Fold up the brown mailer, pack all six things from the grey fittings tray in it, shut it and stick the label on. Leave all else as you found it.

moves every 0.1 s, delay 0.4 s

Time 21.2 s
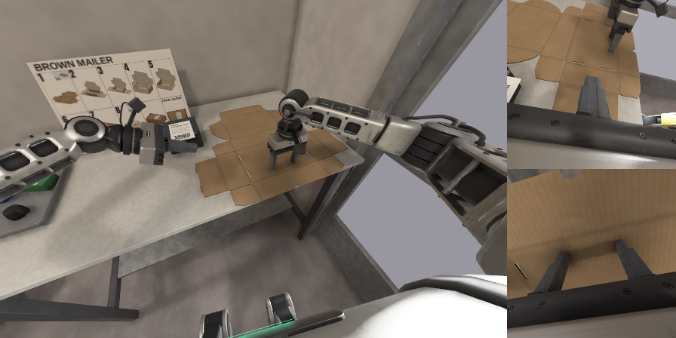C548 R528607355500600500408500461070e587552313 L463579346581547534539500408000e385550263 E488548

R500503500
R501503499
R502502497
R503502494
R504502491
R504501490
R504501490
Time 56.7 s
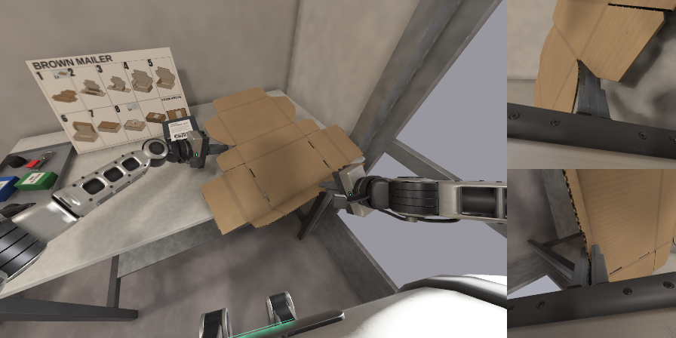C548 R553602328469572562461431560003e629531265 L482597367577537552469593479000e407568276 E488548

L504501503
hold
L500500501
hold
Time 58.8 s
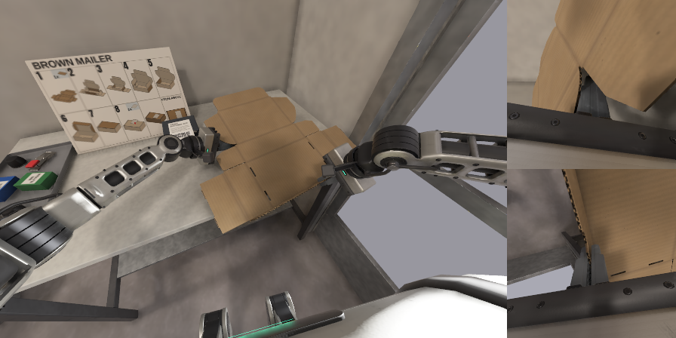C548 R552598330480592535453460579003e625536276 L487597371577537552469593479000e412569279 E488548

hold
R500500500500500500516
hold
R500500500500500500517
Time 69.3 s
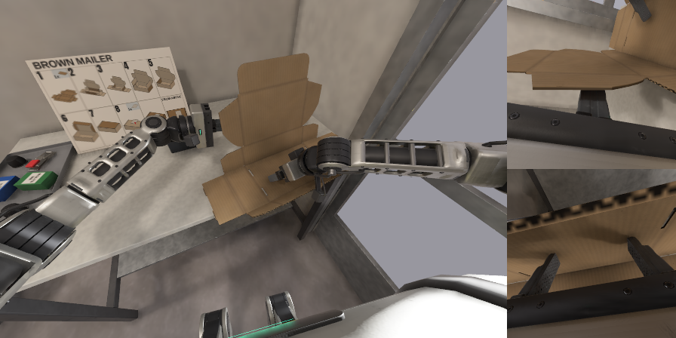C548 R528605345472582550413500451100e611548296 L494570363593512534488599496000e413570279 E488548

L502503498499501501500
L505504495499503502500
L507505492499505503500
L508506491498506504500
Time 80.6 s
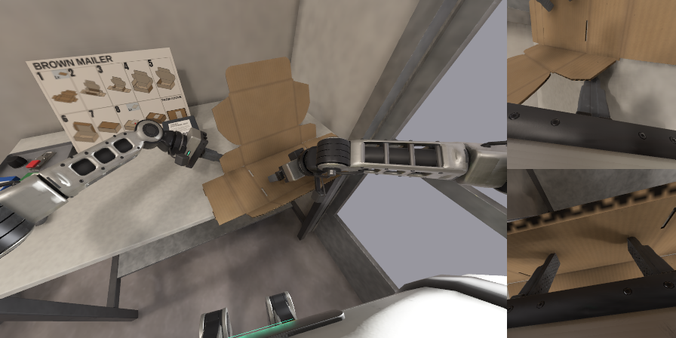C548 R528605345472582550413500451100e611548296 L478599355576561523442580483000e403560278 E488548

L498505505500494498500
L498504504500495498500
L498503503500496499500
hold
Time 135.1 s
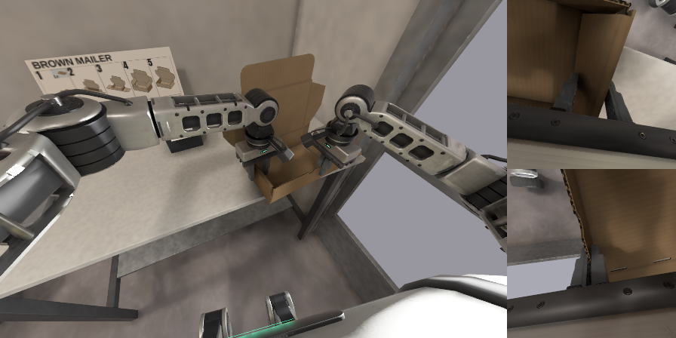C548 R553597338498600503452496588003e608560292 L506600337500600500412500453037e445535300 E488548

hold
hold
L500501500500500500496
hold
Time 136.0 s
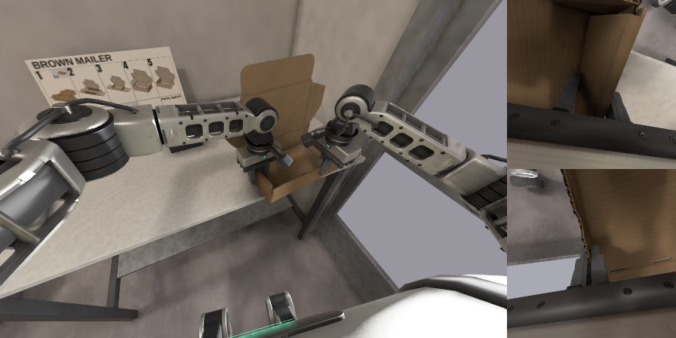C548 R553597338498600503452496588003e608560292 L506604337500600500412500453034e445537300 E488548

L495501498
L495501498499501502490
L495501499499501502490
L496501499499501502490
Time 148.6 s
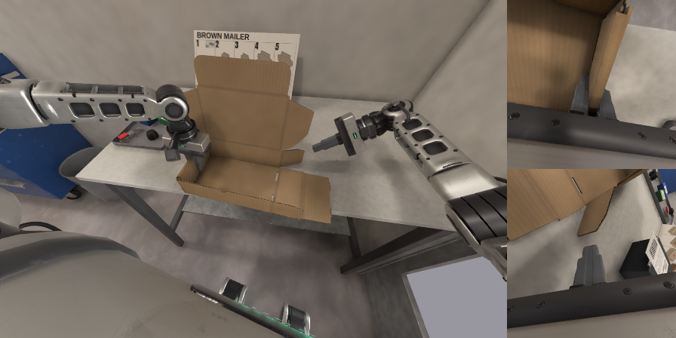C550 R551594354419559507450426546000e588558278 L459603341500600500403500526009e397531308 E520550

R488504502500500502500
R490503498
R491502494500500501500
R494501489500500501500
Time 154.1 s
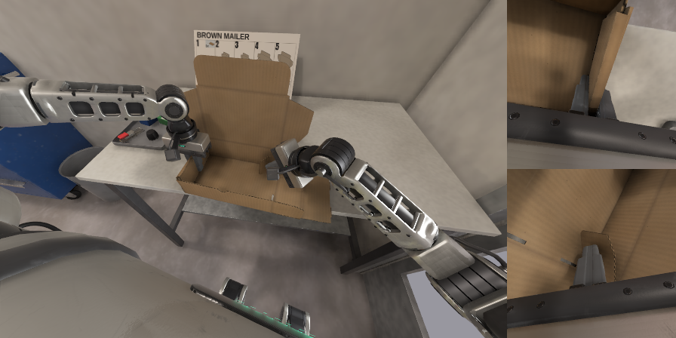C550 R516596335453572552452430553000e591580259 L459603341500600500403500525009e397530308 E520550

R521499475501489502500
R524499474501490502500
R527499471501491502500
R526500469501491502500
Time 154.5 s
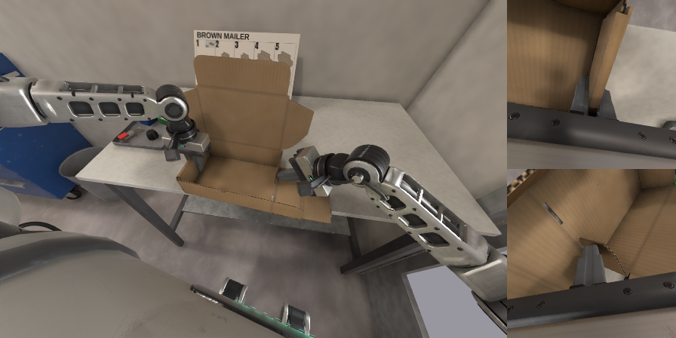C550 R524596325442570543444428541000e602577250 L459603341500600500403500525009e397530308 E520550

R522501469501491502500e518491467
R513501470500492502500
R504501471500492502500
R498501471500492501500
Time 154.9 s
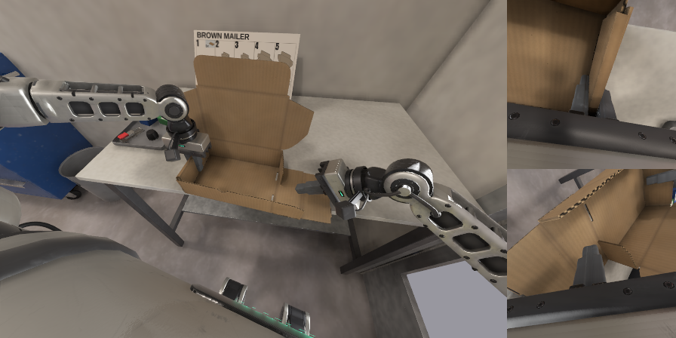C550 R535595313435567536441426532000e613572237 L459603341500600500403500525009e397530308 E520550

R495502471500493501500
R493502477500494501500
R492502485500494501500
R488503494500495500500
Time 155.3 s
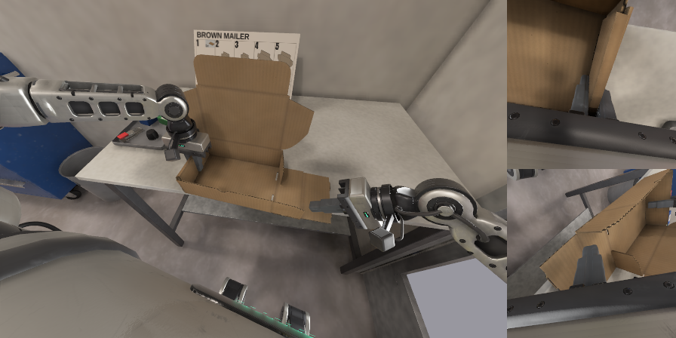C550 R538595300430565528439424524000e617569226 L459602341500600500403500525009e397530308 E520550

R485503499500496500500
R486502501500496500500
R489501502
R494500505500498500500
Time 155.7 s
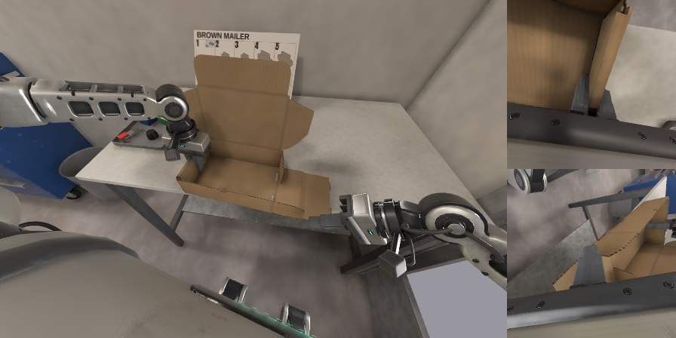C550 R534596293427564522438424519000e617570224 L459602341500600500403500525009e397530308 E520550

R498500508
R500499511500499500500
R500499513500499500500
R499498515500499500500
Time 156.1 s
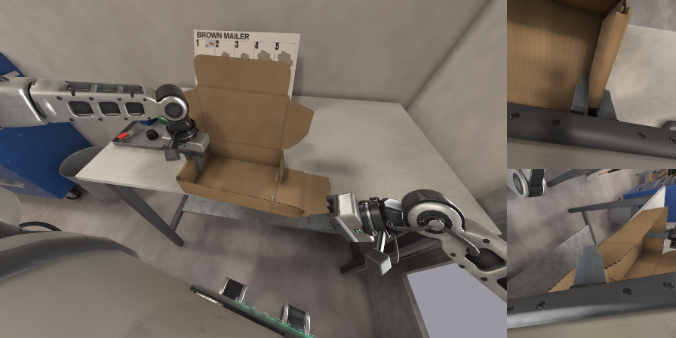C550 R529597295426564519438423516000e615572229 L459602341500600500403500525009e397530308 E520550

R499499517500499499500
R498498519500498499500
R498498520
R496498519500498499500
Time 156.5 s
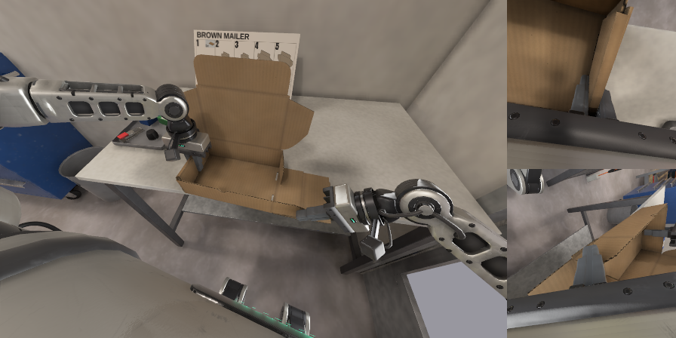C550 R529597300426564518437424515000e613573233 L459602341500600500403500525009e397530308 E520550

R495498517
R491497518500499499500
R489498518500499498500
R486498516500499498500
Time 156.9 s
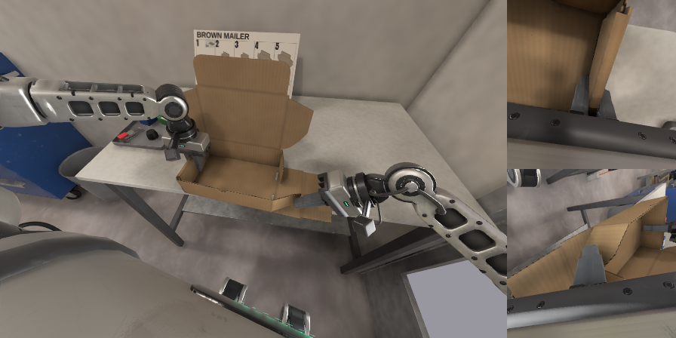C550 R528596308426566515436425514000e610574242 L459602341500600500403500525009e397530308 E520550

R484499514500499499500
R484500510500498499500
R484500506500497498500
R484500503500496498500
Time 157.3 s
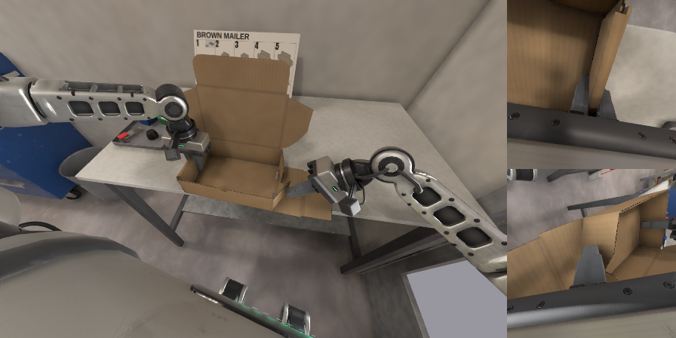C550 R524595315427567514434426512000e605574251 L459602341500600500403500525009e397530308 E520550

R483500502500495498500
R484500501500495498500
R485500500500495498500
R486501499500495498500
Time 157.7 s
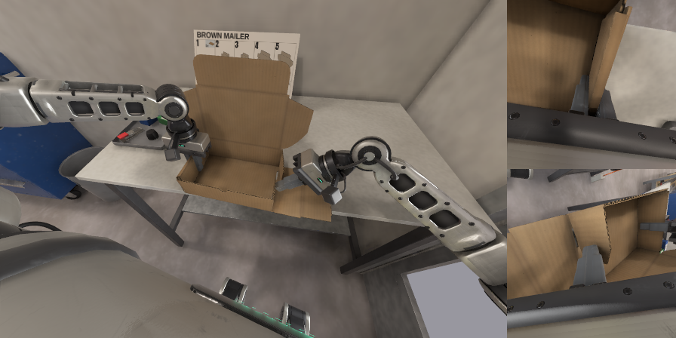C550 R517595318428569510432428510000e600574258 L459602341500600500403500525009e397530308 E520550

R487501498500495498500
R488501496500496498500
R490501495500497498500
R494501497
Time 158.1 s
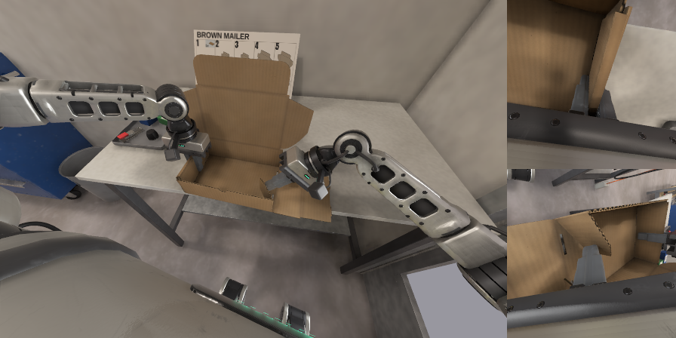C550 R510595318430571505429430504000e595573263 L459602341500600500403500525009e397530308 E520550

R497500499
R499500500
hold
hold
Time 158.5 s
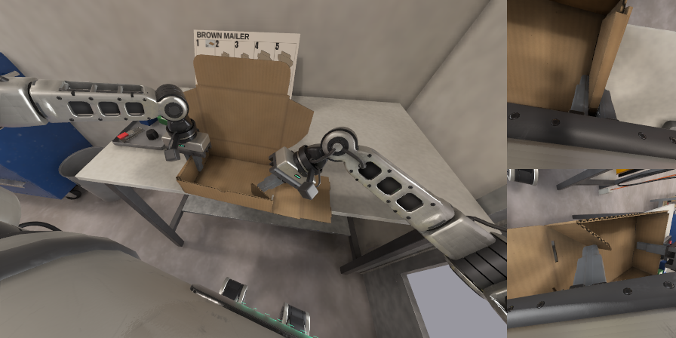C550 R506596317432573501427432501000e593572266 L459602341500600500403500526009e397530308 E520550

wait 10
R507499500500501500500
R515497500500503501500
R523497500500506502500
R528497500500508503500
R531497499500508503500
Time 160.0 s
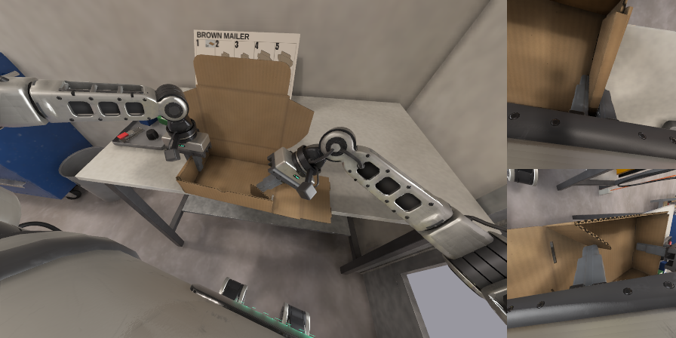C550 R507595317432573502427432502000e593572265 L459602341500600500403500526009e397530308 E520550

R532497498500508503500
R531498494501509504500
R530498488501509504500
R530498482501509505500
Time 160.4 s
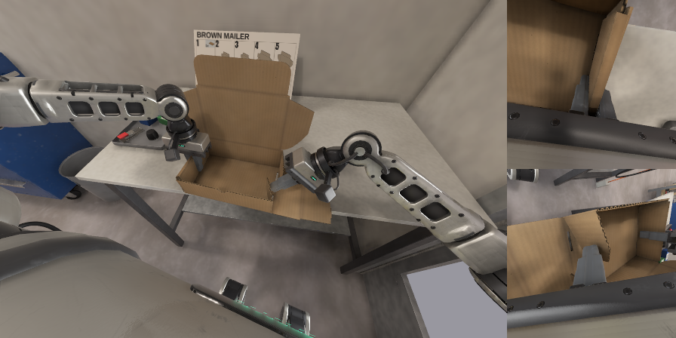C550 R518594317430571509430429509000e601572258 L459602341500600500403500526009e397530308 E520550

R530499478501509506500
R528500476502509506500
R525501476502509506500
R522505474502509506500
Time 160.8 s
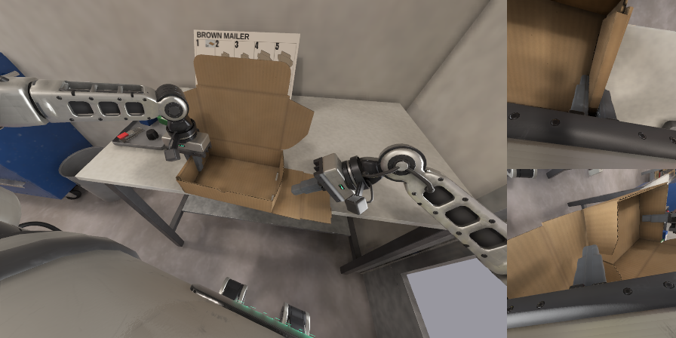C550 R532593312427566520436425517000e611572243 L459602341500600500403500526009e397530308 E520550

R520509472502508505500
R516513476502507505500
R511516483502507505500
R506521491502507504500
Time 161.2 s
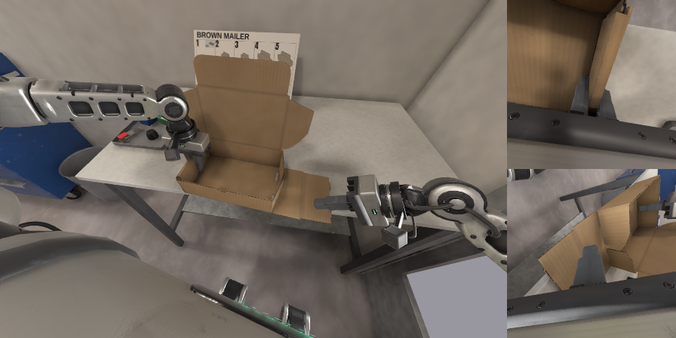C550 R543594301425559532446419523000e619568221 L459602341500600500403500526009e397530308 E520550

R502525496502506503500
R500528500502505503500
R499528501501505503500
R499522502
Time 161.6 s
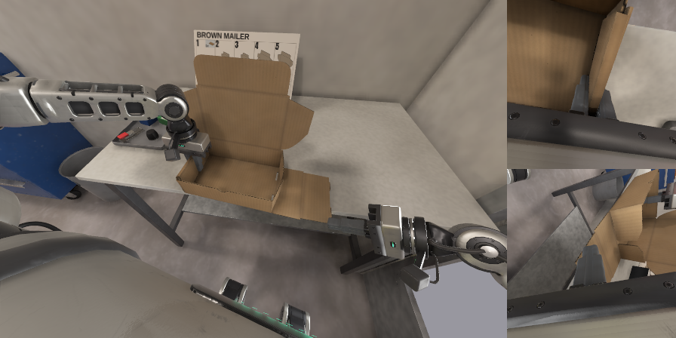C550 R548600293426553541454415525000e621562207 L459602341500600500403500525009e397530308 E520550

R499515503
R498509510500501500500
R496507516
R495504518
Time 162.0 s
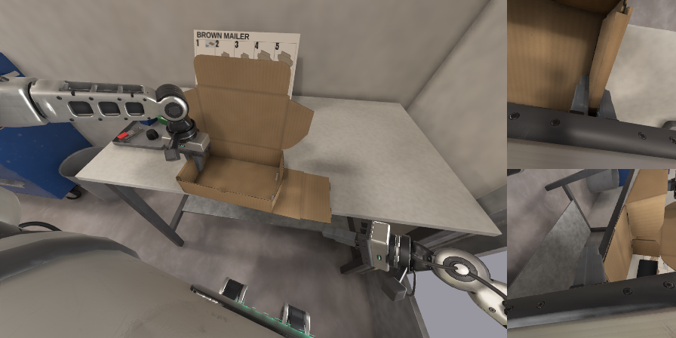C550 R547611294427549547459413527000e618567204 L459602341500600500403500525009e397530308 E520550

R495503514
R498502508
R499500503
hold
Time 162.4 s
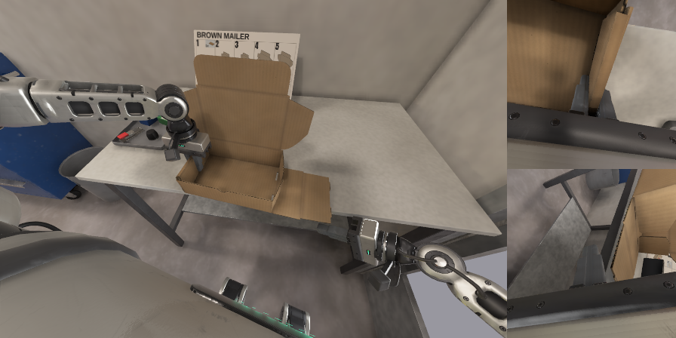C550 R546615299427549548459413527000e615573209 L459602341500600500403500526009e397530308 E520550

hold
R502497500
R503494499
R504490500500499500500
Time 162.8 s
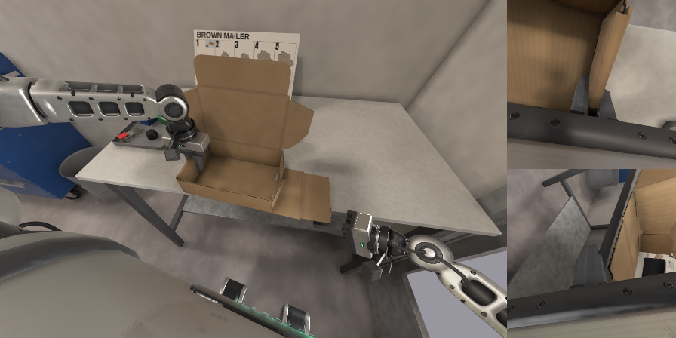C550 R545615302427549548459413527000e614574211 L459602341500600500403500525009e397530308 E520550

R505487500
R505485500500498499500
R504484500
R503484501
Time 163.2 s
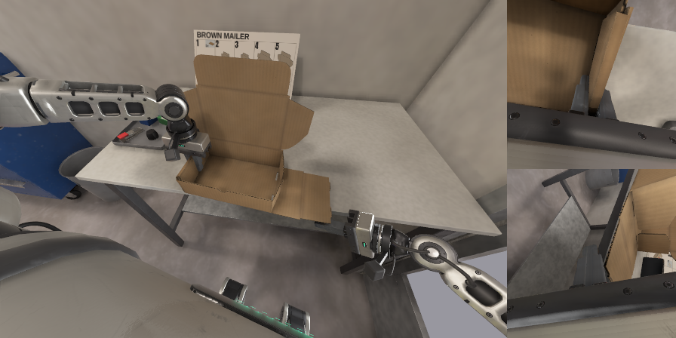C550 R546613301427549547459413527000e615573210 L459602341500600500403500525009e397530308 E520550

R501484501499498499500
R500483503499497499500
R500483505499496498500
R499483507499495498500
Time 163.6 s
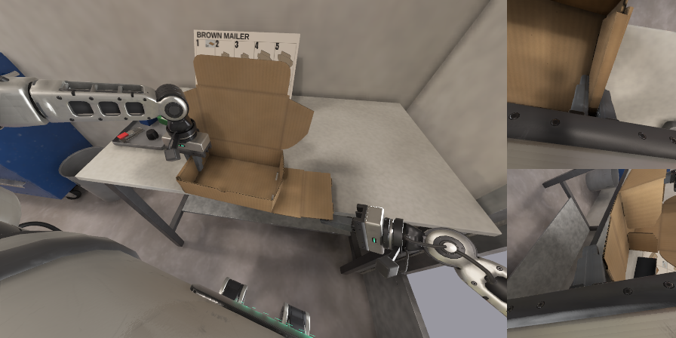C550 R548606301427550546458413526000e617569211 L459602341500600500403500525009e397530308 E520550

R497482510498495497500
R496482511498494496500
R495481512498494495500
R494481511498494495500
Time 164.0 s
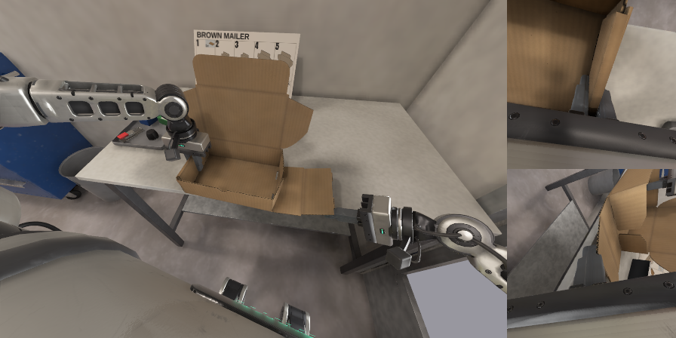C550 R548599303425552541454415525000e619568215 L459602341501600500403501525009e397530308 E520550

R493481511498494494500
R490482512497494493500
R487481514496494491500
R484481514496494489500
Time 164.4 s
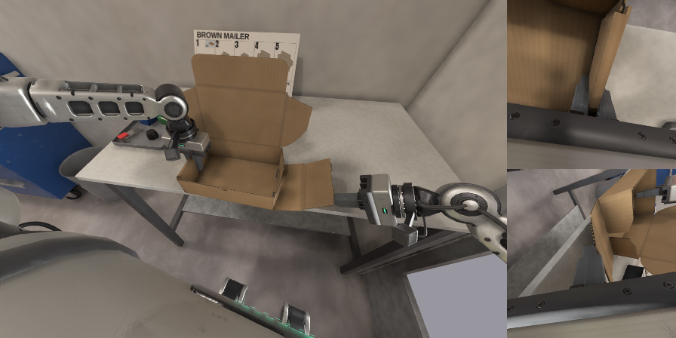C550 R546591308426559533446419523000e618568226 L459602341501600500403501524009e397530308 E520550

R484481513497494489500
R486485510498495491500
R489489507498497494500
R494494504499499497500
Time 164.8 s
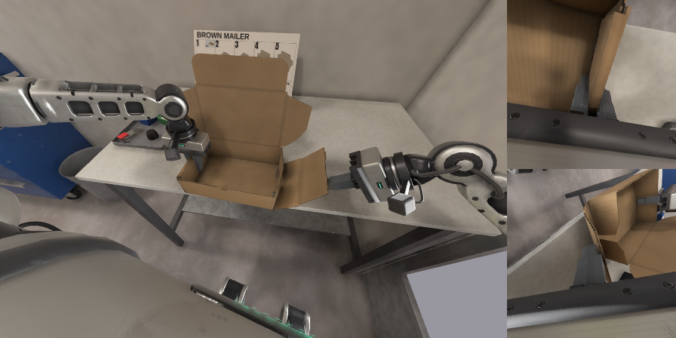C550 R541583313432570522434428522000e616565243 L459602341501600500403501524009e397530308 E520550

hold
R500500500500500500500
hold
hold
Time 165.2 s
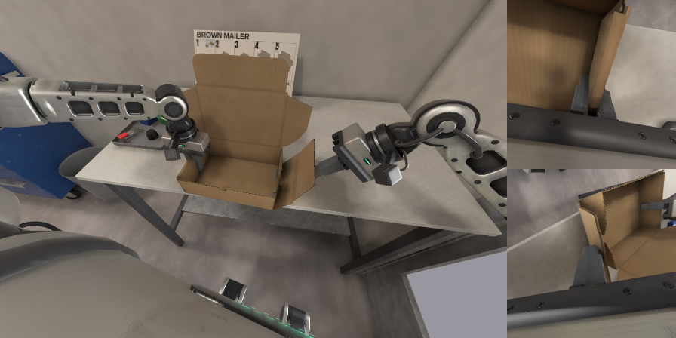C550 R536578317438577517426436520000e612561254 L459602341501600500403501525009e397530308 E520550

R496499502500500499500
R491498505499500497500
R486497507499499495500
R484496508499499493500
R484496507498500493500
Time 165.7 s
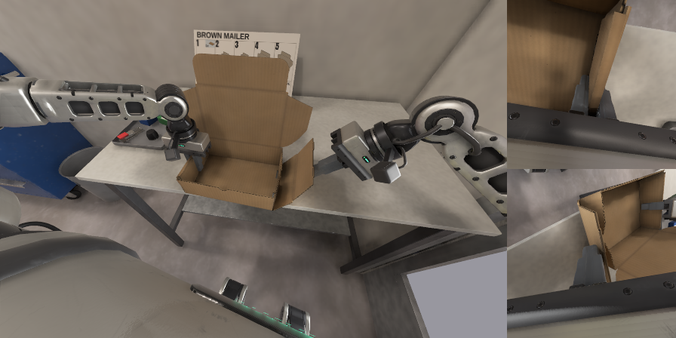C550 R536578317439577517425436520000e611561255 L459602341500600500403500525009e397530308 E520550

R484497507498500493500
R485498507498500493500
R486499507499500493514
R487500506499500494508
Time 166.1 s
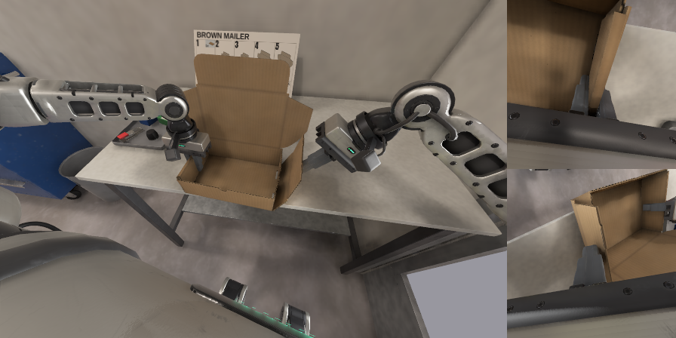C550 R530576320446583514420444521000e606558264 L459602341500600500403500525009e397530308 E520550

R487500505499500494497
R487501505499500494500
R487502505499500495507
R489503504499500495500
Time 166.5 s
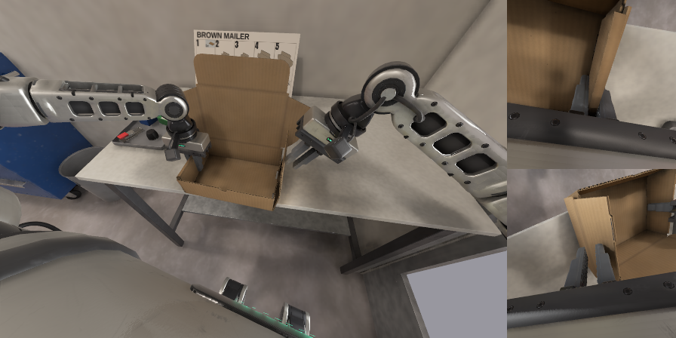C550 R523576323454588512415453522005e600554272 L459602341500600500403500525009e397530308 E520550

R490503504499500495506
R492503504499500495500
R495503503499500495512
R498505502499500496500
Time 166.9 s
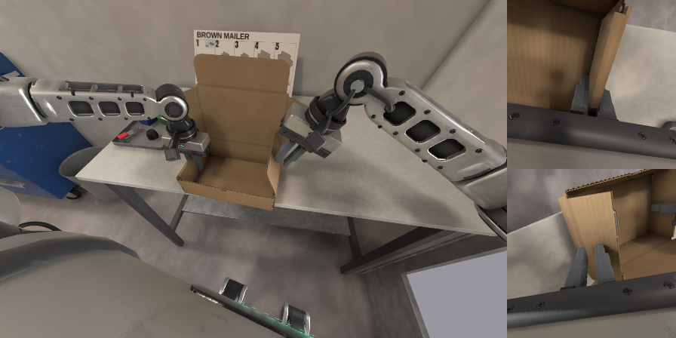C550 R518577325462592510411460523013e593551278 L459602341500600500403500525009e397530308 E520550

R500506501499500496511
R502506501499501496500
R502506501499501496511
R503507501499500497500
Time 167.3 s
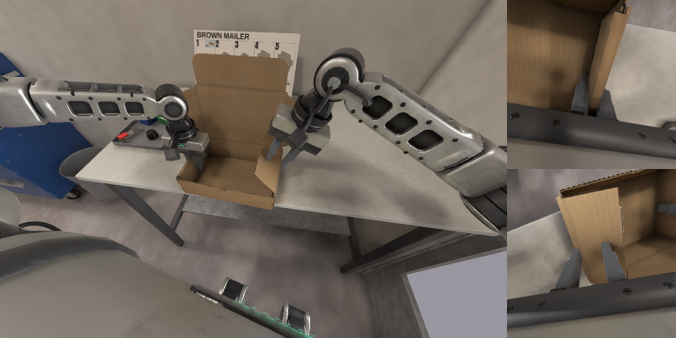C550 R516578326469595508408468523030e589549281 L459602341500600500403500525009e397530308 E520550

R502506501500500498500
R502504501500500498500
hold
R501502500
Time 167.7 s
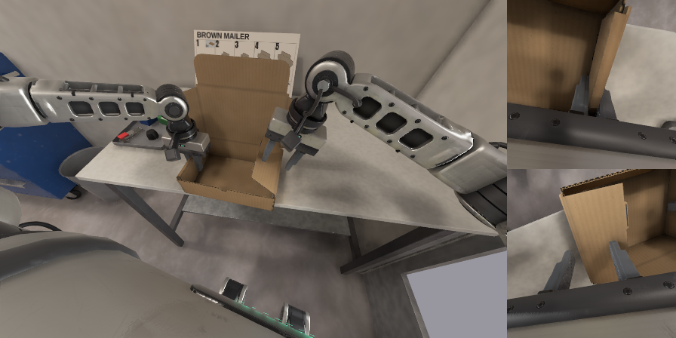C550 R517580326474596507407473524052e588548282 L459602341500600501403500525009e397530308 E520550

hold
R501502500500500500506
R500505500499500499500
R498507500499500498509
R497511500499500497500
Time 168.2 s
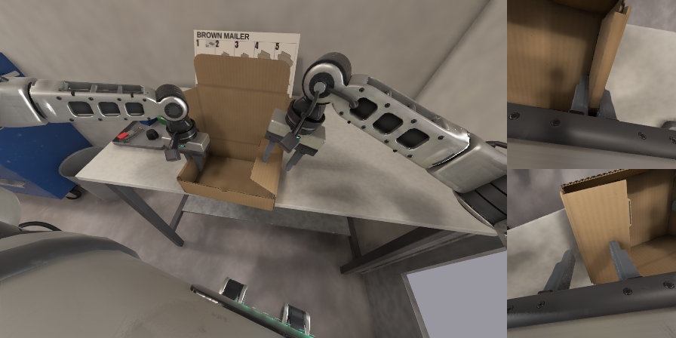C550 R517581326475597507406474524052e587548283 L459602341500600501403500525009e397530308 E520550

R497512500499500496506
R498513500499501496500
R498513500499500496500
R499513500499500497500
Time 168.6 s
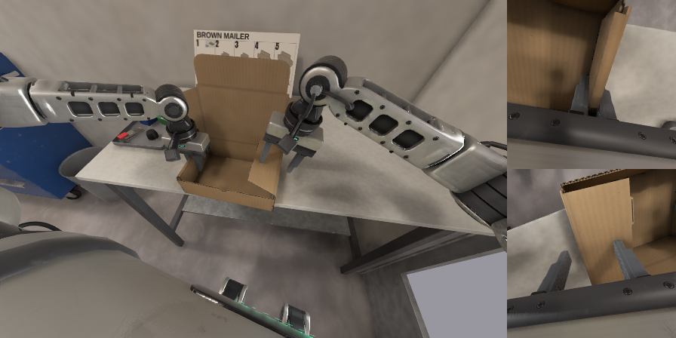C550 R516583326477597506406476524064e586548283 L459602341500600501403500525009e397530308 E520550

R500513501499500497497
R501513501500500497500
R501513501500500497500
R501513501499500497500
